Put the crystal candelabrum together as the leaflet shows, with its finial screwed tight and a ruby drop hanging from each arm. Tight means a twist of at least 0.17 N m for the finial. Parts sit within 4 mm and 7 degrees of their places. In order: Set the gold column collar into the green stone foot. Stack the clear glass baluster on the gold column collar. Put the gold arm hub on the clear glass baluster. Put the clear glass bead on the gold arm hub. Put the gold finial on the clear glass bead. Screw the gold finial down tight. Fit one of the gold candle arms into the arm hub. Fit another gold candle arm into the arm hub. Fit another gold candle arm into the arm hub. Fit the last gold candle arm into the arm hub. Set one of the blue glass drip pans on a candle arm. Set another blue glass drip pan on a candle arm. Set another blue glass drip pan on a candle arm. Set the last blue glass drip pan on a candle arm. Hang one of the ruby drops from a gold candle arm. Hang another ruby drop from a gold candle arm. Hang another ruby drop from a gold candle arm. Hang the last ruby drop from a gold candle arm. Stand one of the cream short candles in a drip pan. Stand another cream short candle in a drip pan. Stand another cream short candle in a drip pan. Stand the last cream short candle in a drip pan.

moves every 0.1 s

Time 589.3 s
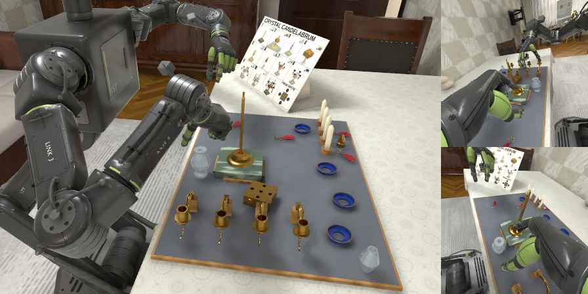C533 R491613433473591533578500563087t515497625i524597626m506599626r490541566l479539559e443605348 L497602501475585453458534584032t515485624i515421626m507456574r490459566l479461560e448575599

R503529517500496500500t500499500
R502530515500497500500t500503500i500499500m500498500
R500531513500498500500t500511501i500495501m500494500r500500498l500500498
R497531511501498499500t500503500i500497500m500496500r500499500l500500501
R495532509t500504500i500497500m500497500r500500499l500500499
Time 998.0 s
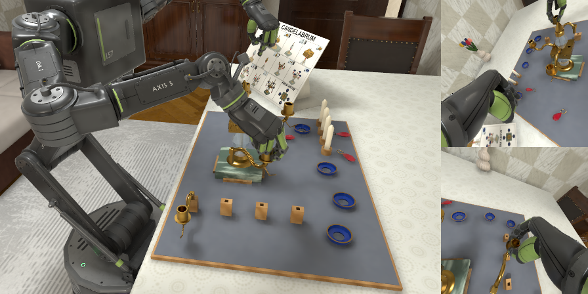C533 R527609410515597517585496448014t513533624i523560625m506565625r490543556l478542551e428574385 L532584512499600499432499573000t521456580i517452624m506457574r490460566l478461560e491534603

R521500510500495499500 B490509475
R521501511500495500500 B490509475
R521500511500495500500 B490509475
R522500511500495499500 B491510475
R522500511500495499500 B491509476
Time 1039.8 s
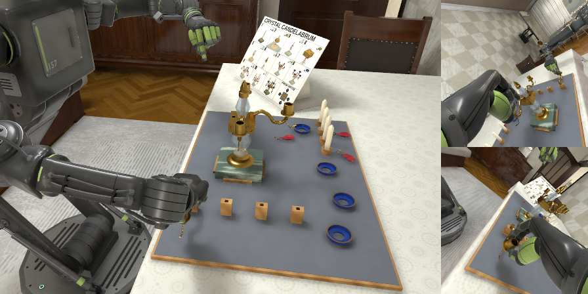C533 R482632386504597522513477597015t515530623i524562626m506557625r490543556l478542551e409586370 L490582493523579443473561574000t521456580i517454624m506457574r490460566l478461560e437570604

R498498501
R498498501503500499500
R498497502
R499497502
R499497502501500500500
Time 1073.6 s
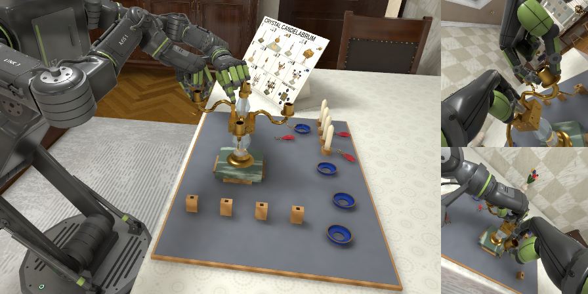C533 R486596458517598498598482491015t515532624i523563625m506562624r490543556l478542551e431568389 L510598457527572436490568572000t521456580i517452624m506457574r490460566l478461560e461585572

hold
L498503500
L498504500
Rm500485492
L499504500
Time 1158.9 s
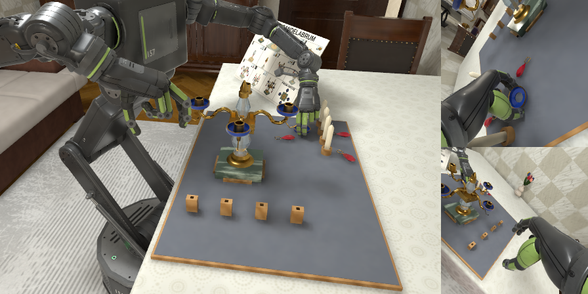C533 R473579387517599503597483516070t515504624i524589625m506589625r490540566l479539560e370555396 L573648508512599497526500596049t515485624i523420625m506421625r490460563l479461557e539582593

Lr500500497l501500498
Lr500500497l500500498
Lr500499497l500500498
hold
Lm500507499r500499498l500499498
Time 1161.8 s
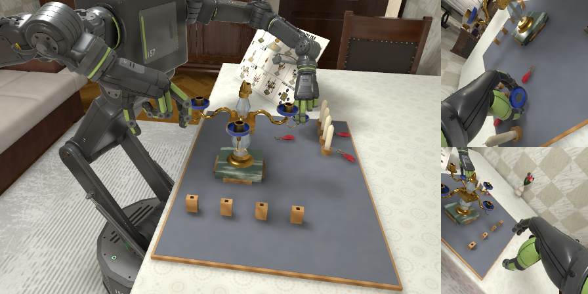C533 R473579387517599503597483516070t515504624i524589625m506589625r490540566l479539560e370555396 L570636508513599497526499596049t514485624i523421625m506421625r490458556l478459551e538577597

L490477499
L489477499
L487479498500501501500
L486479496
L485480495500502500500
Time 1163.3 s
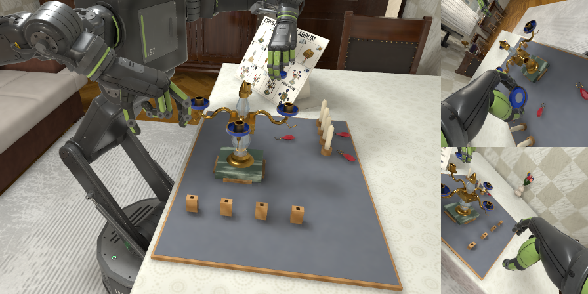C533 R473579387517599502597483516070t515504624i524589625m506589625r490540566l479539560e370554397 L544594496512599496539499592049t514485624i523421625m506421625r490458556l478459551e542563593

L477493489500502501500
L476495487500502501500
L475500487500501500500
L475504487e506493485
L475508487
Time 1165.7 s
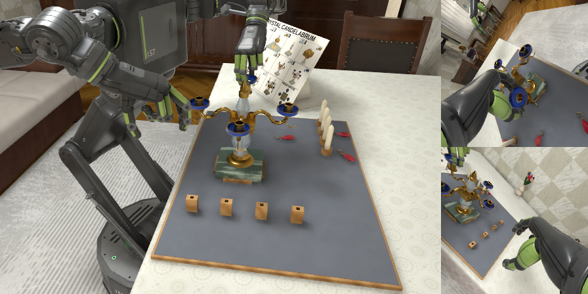C533 R473581387517599503597483516070t515504624i524589625m506589625r490540566l479539560e370555397 L521593483512599496541499591049t515485624i523421625m506422625r490457556l478459551e548561578

hold
L500502501
L500503501
L500504502
L500505502
L500505502
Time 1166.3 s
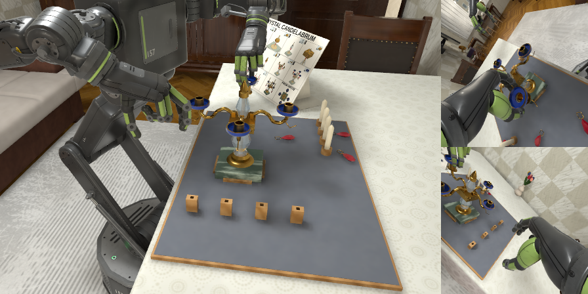C533 R473581387517599503597483516070t515504624i524589625m506589625r490540566l479539560e370555397 L521595483512599496541499591049t515485624i523421625m506422625r490457556l478459551e548562578

L499504501
hold
hold
hold
hold
L500502502
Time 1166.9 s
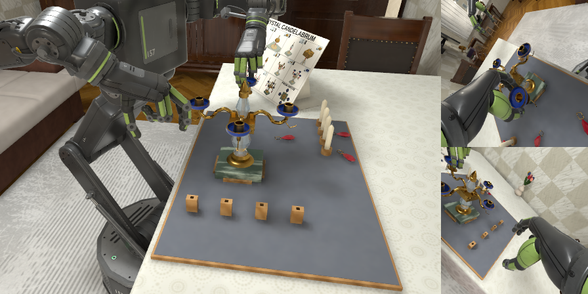C533 R473581387517599503597483516070t515504624i524589625m506589625r490540566l479539560e370555397 L521595483512599496541499591049t515485624i523421625m506422625r490457556l478459551e548562578

L500504501
L500506501
L499505501
hold
L500502501
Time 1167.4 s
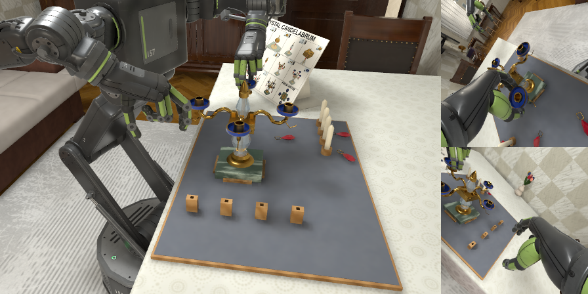C533 R473581387517599503597483516070t515504624i524589625m506589625r490540566l479539560e370555397 L521597483512599496541499591049t515485624i523421625m506422625r490457556l478459551e548563578

Lt500486498i500509499
hold
hold
hold
L499502501
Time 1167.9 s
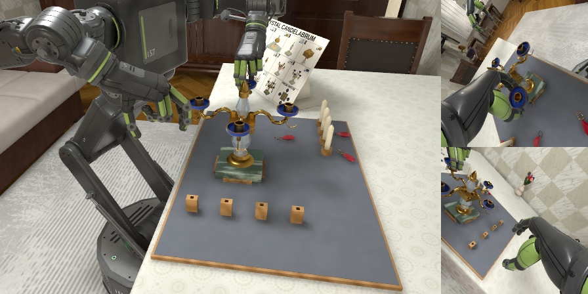C533 R473581387517599503597483516070t515504624i524589625m506589625r490540566l479539560e370555397 L521597483512599496541499591048t515485624i524421625m506422625r490457556l478459551e548563578

L499504501
L500505501
L500506502
L500507502
L500506501
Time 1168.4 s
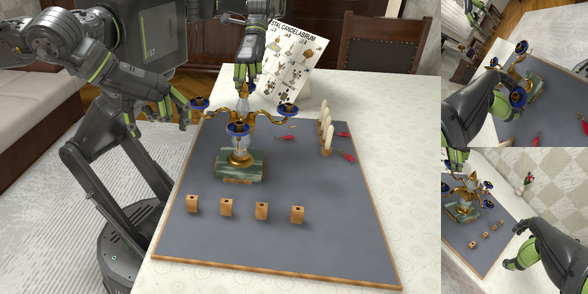C533 R473581387517599503597483516070t515504624i524589625m506589625r490540566l479539560e370555397 L521600483512599496541499591048t514485624i524421625m506422625r490457556l478459551e548565578

L500505501
L500504501
L499503501
hold
hold
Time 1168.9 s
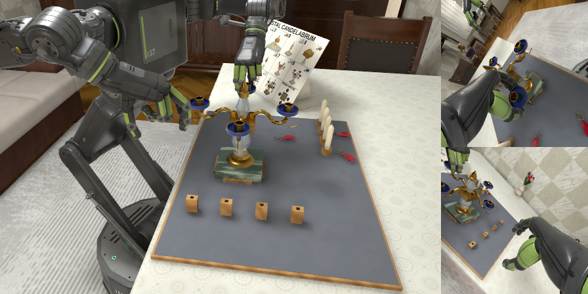C533 R473581387517599503597483516070t515504624i524589625m506589625r490540566l479539560e370555397 L521601483512599496541499591048t514485624i524421625m506422625r490457556l478459551e548565578

hold
L500502502t501493499i499504499m500503499
L500509502t501500500i500501500m500501500
Lt500502500i500498500m500498500
Lt500504500i500496500m500496500
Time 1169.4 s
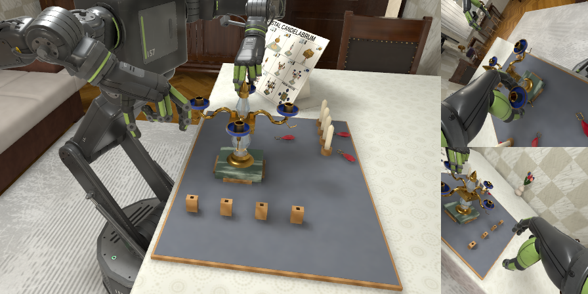C533 R473581387517599503597483516070t515504624i524589625m506589625r490540566l479539560e370555397 L521601483512599496541499591052t514487624i524420625m506420625r490457556l478459551e548565578

Lt500510500i500490500m500489500r500501502l500501501
Lr500500504l500501504
Lt501505500m500495500r500501504l500501503
Li499499500l501501505
Lr500503504l501501504
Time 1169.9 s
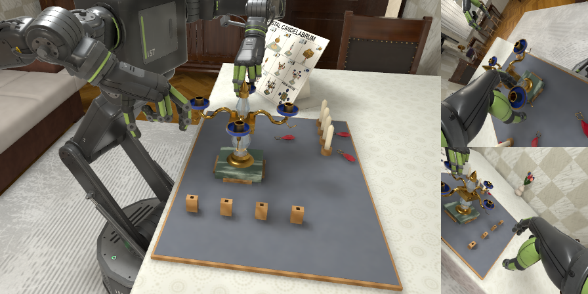C533 R473581387517599503597483516070t515504624i524589625m506589625r490540566l479539560e370555397 L521601483512599496541499591070t515496624i524411625m506411625r490458561l478460556e548565578

Lr500502504l501501504
L500497502r500501504l500500502
L501493502
L503486503
L507481504500499500500
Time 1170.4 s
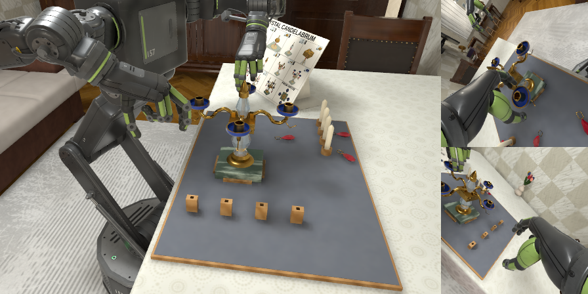C533 R473581387517599503597483516070t515504624i524589625m506589625r490540566l479539560e370555397 L522596484512599496541499591070t515496624i524411625m506411625r490460565l478461559e548564579

L515481506500498501500e499486505
L524484508500498501500
L532491511501497502500
L536498513501496502500
L539502514501496502500
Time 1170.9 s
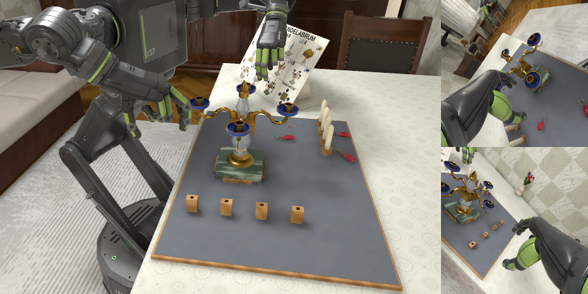C533 R473581387517599503597483516070t515504624i524589625m506589625r490540566l479539560e370554397 L537591488509600497536499593070t515496624i524411625m506411625r490460566l478461559e546561584

L540503513500496501500t500497500i500501500
L540506513500496501500t500499500m500501500
L540516513501496501500t500499500
L542517510501496501500t500494500i500503500m500503500
L543519508500496501500t500496500i500505500m500505500e501502498
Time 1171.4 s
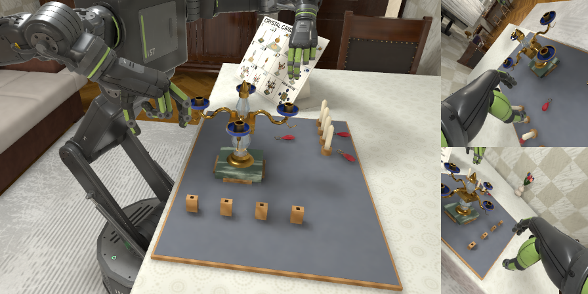C533 R473579387517599503597483516070t515504624i524589625m506589625r490540566l479539560e370554397 L560592494506600499529499596063t515491624i524413625m506413625r490460566l478461559e545563588

L541520508500497500500t500495500i500502500m500502500
L540520508500497500500i500504500m500504500
L539521507500496500500t500496500i500502500m500502500
L540521507500496500500i500504500m500504500
L540520507501497500500t500497500i500502500m500502500
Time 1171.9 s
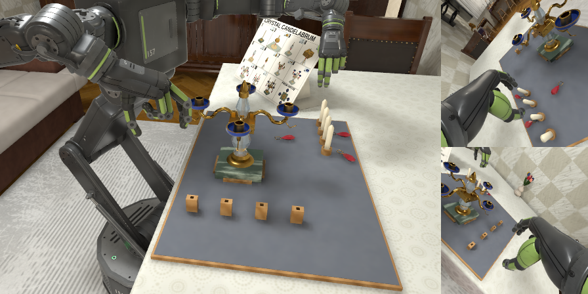C533 R473581387517599502597483516070t515504624i524589625m506589625r490540566l479539560e370555397 L582601498505600499523500597053t515487624i523418625m506418625r490460566l478461559e546566584

L539519507501497501500t500492500i500504500m500504500r500499498l500500498
L539513505500497500500t500499500i500501500m500501500r500500501l501500500
L537515505500497500500t500495500i500504500m500504500r500500499l501500500
L533519504500497500500t499500500i500501500m500501500r500500501l500500501
L528524504500497499500t500494499i500503499m500503499r500500499
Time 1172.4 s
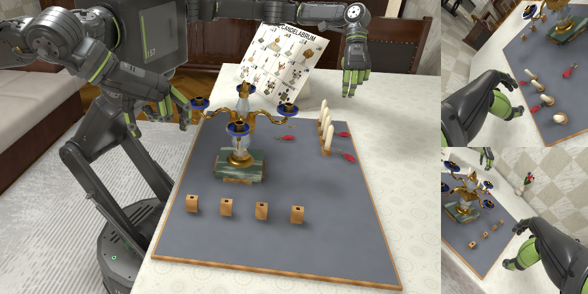C533 R473581387517599502597483516070t515504624i524589625m506589625r490540566l479539560e370555397 L602610500503600500517500598044t515481624i523422625m506422625r490460565l479461559e549569572

L521530503t500501500i500502500m500502500r500500501l500500501e503504483
L514536502
L509540501
L505541501
L502538501t500501500
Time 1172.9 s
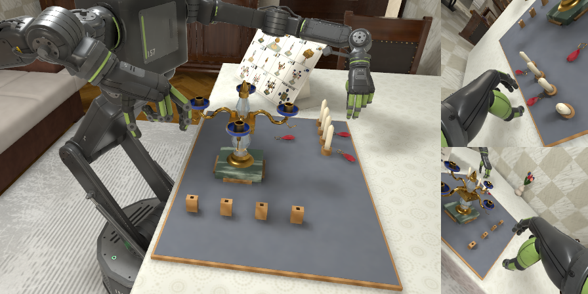C533 R473581387517599503597483516070t515504624i524589625m506589625r490540566l479539560e370555397 L608630500504600500516499599043t515482624i523424625m506424625r490460566l479461560e550576564

L500534501
L500524500
L500515501
hold
hold
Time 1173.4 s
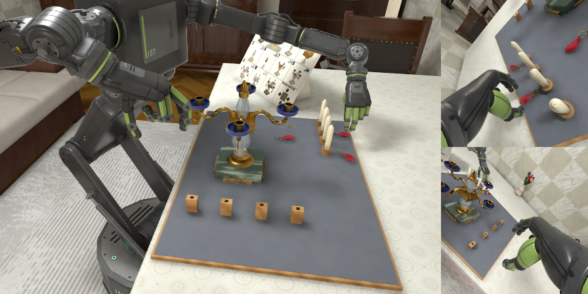C533 R473581387517599503597483516070t515504624i524589625m506589625r490540566l479539560e370554397 L608639500504600500516499599044t515483624i523424625m506424625r490460566l479461560e549582561

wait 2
L499502501
L499504501
L499507501
L500510501t500499500m500501500
L500513501
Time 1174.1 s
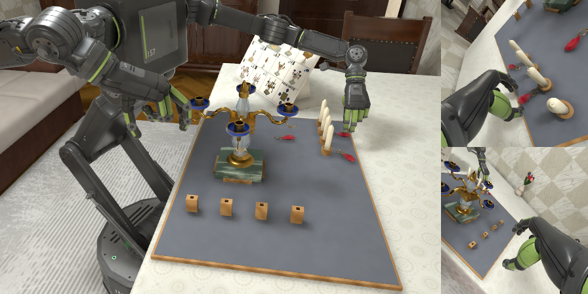C533 R473581387517599503597483516070t515504624i524589625m506589625r490540566l479539560e370555397 L608642501504600500516499599043t515482624i523424625m506424625r490460566l479461560e548583560

L500515501
L499514501
L500512501
L501508501i500501500
L500505501
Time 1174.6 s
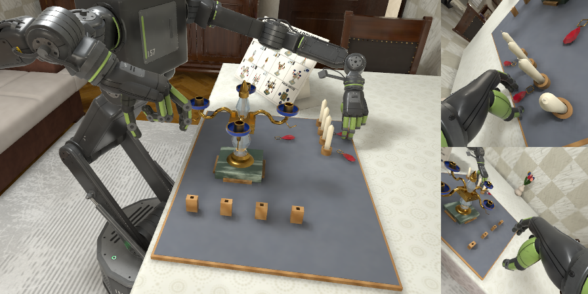C533 R473581387517599503597483516070t515504624i524589625m506589625r490540566l479539560e370555397 L608648501504600500516499599042t515482624i523424625m506425625r490460566l479461560e548585557

L500503501
hold
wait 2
L500503501
L500504501
Li501500500
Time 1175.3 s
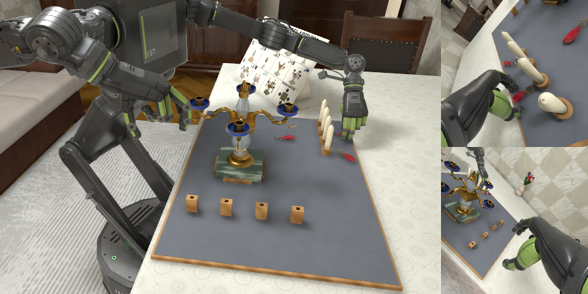C533 R473581387517599503597483516070t515504624i524589625m506589625r490540566l479539560e370555397 L608648501504600499516500599042t515482624i524425625m506425625r490460566l479461560e548586557

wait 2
Lt500496500i500504500m500505500
hold
Lt500495500i500505500m500505500
Lt500496500i500505500m500505500
Lt500496500i500505500m500505500
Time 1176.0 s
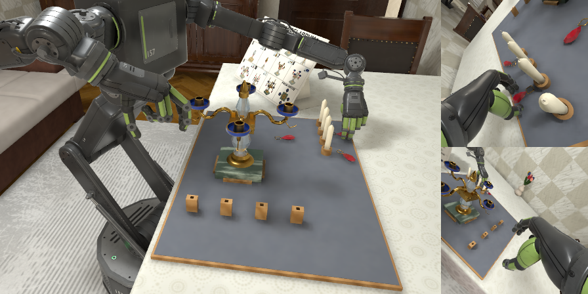C533 R473581387517599503597483516070t515504624i524589625m506589625r490540566l479539560e370555397 L608648500504600499516500599033t515477624i524427625m506431625r490460566l479461560e548586557

Lt500496500i500505500m500505500
Lt500496500i500506500m500505500
L500504502501500500500t500496500i500506500m500505500
Lt500496500i500507500m500505500
Lt500496500i499508499m500505500
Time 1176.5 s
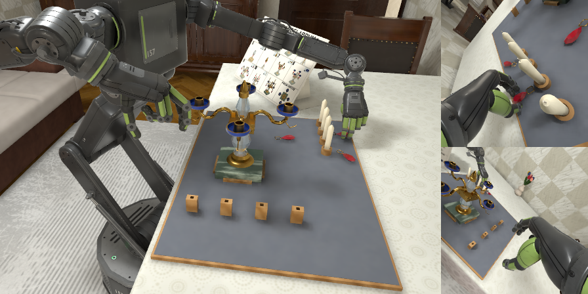C533 R473581387517599503597483516070t515504624i524589625m506589625r490540566l479539560e370555397 L608648500504600499516500599022t515472625i524432626m506439626r490460566l479461560e548586556

Lt500501500i499508499m500500499
Li500507499
Li500503500
L500504503t500494499i500501500m500504500
Lt500490498i499502499m500505499r500500498l500500498
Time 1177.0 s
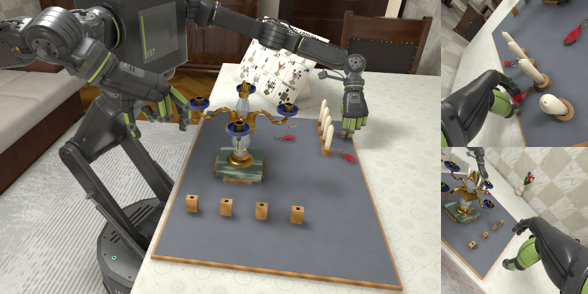C533 R473581387517599503597483516070t515504624i524589625m506589625r490540566l479539560e370555397 L608648500504600500516500599018t515472624i524439626m506439625r490460566l479461560e548586556

Lr500500497
Li499503499m500505498r500500497l501500497
Lr500500497
Ll500500498
Lt501493498r500499498l500499498
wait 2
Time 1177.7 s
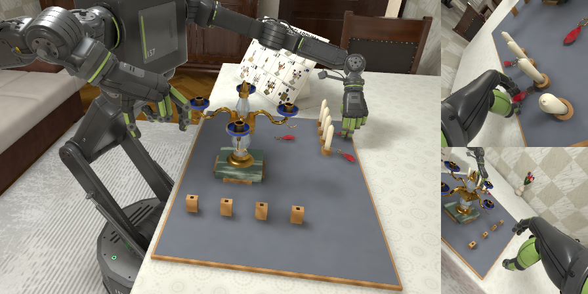C533 R473581387517599503597483516070t515504624i524589625m506589625r490540566l479539560e370555397 L608648500504600500516500599016t515471624i523439625m506439625r490459560l479460555e548586557

L500503502
L500502502
L500500502
L500496502
L500493501
L500492501i500502499m500504498r500499499l500500499
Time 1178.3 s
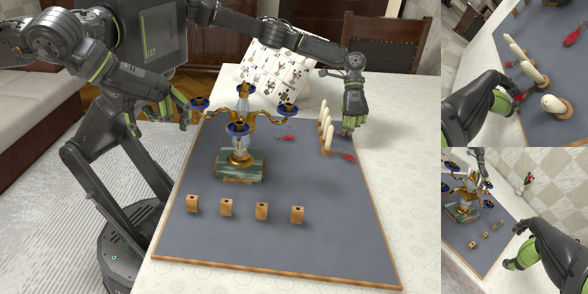C533 R473581387517599503597483516070t515504624i524589625m506589625r490540566l479539560e370555397 L608646501504600500516499599012t516468623i523441625m506441625r490459560l479460555e548585558

L500492501t500495499i500502499m500505498r500499498e503490506
L500493501t500494499m500506498l500499498
L499495500t500492498r500499498
L500497500t500492498i500502500m500507497r500499498l500499498
hold
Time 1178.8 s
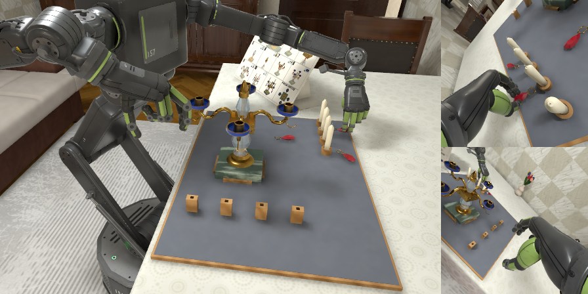C533 R473581387517599503597483516070t515504624i524589625m506589625r490540566l479539560e370555397 L608643501504600500516499599010t516467624i523442624m507441625r490457557l478458552e548583560

Lm499508496r499499498
Lt499492498l500500499
hold
hold
hold
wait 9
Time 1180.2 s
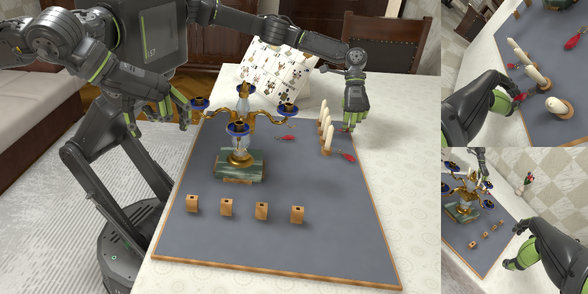C533 R473581387517599503597483516070t515504624i524589625m506589625r490540566l479539560e370555397 L608643501504600500516499599010t516467624i523442624m506441625r489457556l478458551e548583560

L500498501
L500494501m500509496
L500487501
L500482501
L500477502
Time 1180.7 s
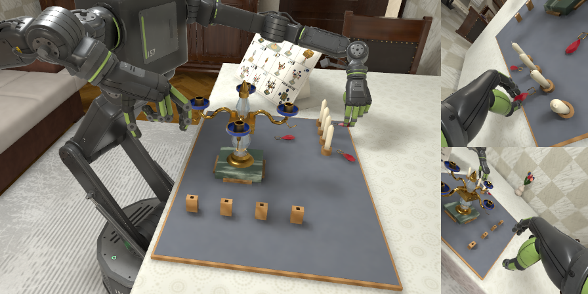C533 R473581387517599503597483516070t515504624i524589625m506589625r490540566l479539560e370555397 L608637501504600500516499599010t516467624i523443624m506441625r489457556l478458551e549580561

L500475502
L500474501
L499474500500500501500
L499474499
L498475498500499502500
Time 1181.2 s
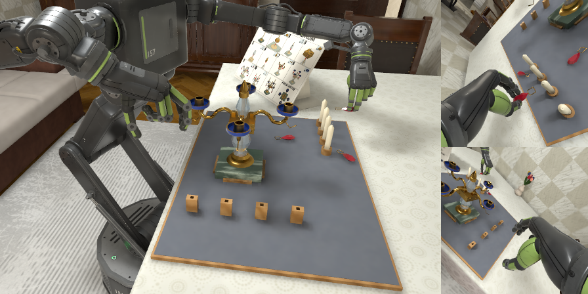C533 R473581387517599503597483516070t515504624i524589625m506589625r490540566l479539560e370555397 L608622500503600500516499599010t516467624i523443624m506441625r489457556l478458551e550575564

L498478495500498503500
L497481492500498504500
L495484487500497507500
L493485483500496508500
L491487480500495509500e503487480
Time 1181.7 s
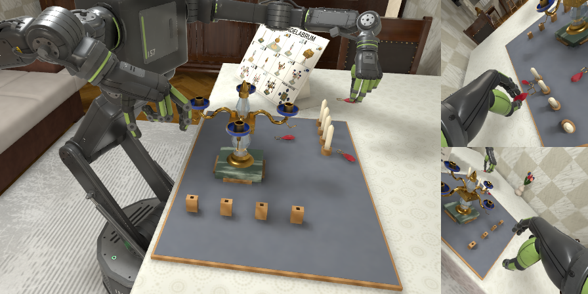C533 R473581387517599503597483516070t515504624i524589625m506589625r490540566l479539560e370555397 L605613493492600500510501600010t516467624i523443624m506441625r489457556l478458551e551570558

L491489478500495510500
L490491479500495511500t499492498i500499500m499509495
L490492479500495511500
L490494479500495510500
L488496479500495510500t499493498i500503499
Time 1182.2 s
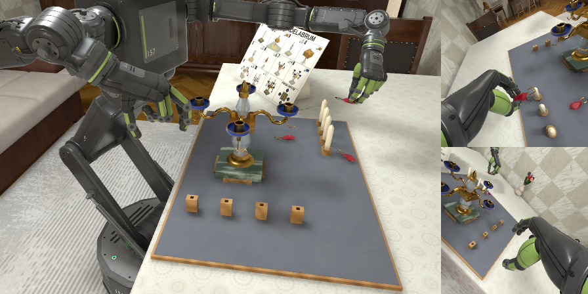C533 R473581387517599503597483516070t515504624i524589625m506589625r490540566l479539560e370554397 L599608481472596499500501600010t516467624i523442624m505442625r489457556l478458551e551566545

L487498480500495510500
L486499480500495510500
L485501480499495510500
L484503480499495509500
L484505480500495509500
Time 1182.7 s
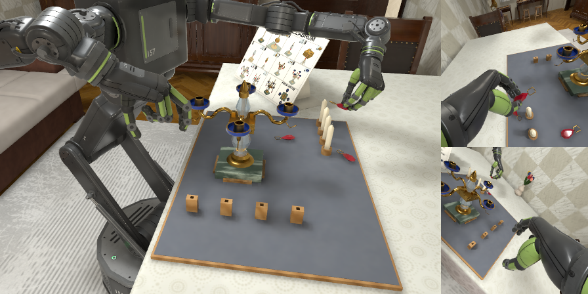C533 R473581387517599503597483516070t515504624i524589625m506589625r490540566l479539560e370554397 L591608470455589495491501600009t516467624i524444624m505442625r489457556l478458551e549568537

L483505480500496509500
L483504481500496509500
L483504482500495509500
L484505482500495509500
L484505484499496509500e499502496
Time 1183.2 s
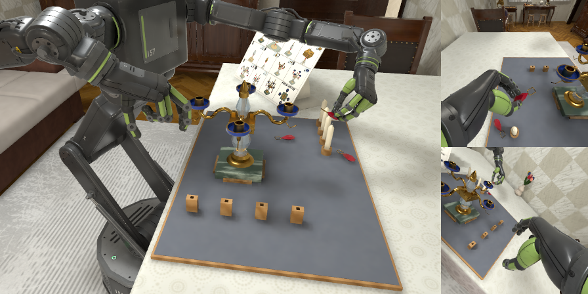C533 R473581387517599503597483516070t515504624i524589625m506589625r490540566l479539560e370554397 L581610459441580491482498598009t516467624i524444624m505442625r489457556l478458551e548572533

L483506484499496508500
L483508486500496507500
L481509488500497505500
L480511491500498504500
L481510494
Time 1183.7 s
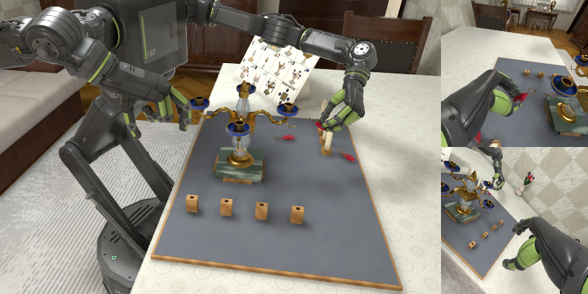C533 R473581387517599503597483516070t515504624i524589625m506589625r490540566l479539560e370555397 L571614451434574488478495597009t516467624i523444624m505442625r489457556l478458551e548577536

L483509496
L488507498
L492505499499500501500
hold
hold
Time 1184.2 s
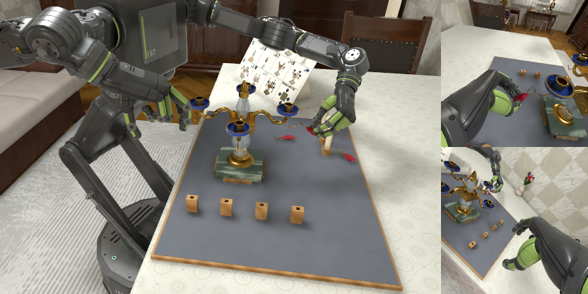C533 R473581387517599503597483516070t515504624i524589625m506589625r490540566l479539560e370555397 L566617450433573488478496597009t516467624i523444624m505442625r489457556l478458551e548580539

hold
L499501502
L498501502
L496501502
L494500503
L494500504
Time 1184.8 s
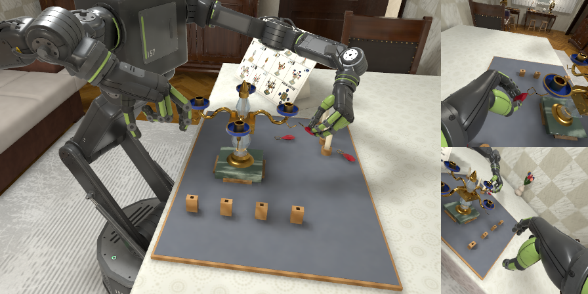C533 R473581387517599503597483516070t515504624i524589625m506589625r490540566l479539560e370555397 L565617450433573488478496597009t516467624i523444624m505442625r489457556l478458551e548581541

L494501503
L496501502
L498500502
hold
hold
